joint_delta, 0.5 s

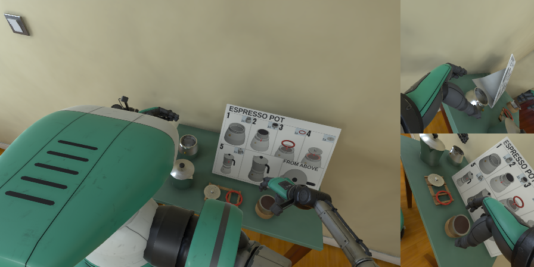R joints 57 114 -72 131 110 -32 -32, 345 -352 102, 2 0 -100, 79 61 2, 82, tips 15 -2 124, 24 95 125, 6 95 125, -10 40 66, -21 39 59. L joints 34 23 -10 72 101 -70 3, 562 116 116, -29 -92 -25, -95 31 -2, 96, tips 15 12 123, 21 -106 124, 4 -106 125, -13 -107 122, -28 -104 102. Torso joints 261. Base. Camera -124 -202 876, 66 16 -74, 29 -96 4

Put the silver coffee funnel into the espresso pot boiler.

Rt500500500i500500500m500500500r500500500l500500500 L527481488411504466432500i500500500m500500500 B500500500
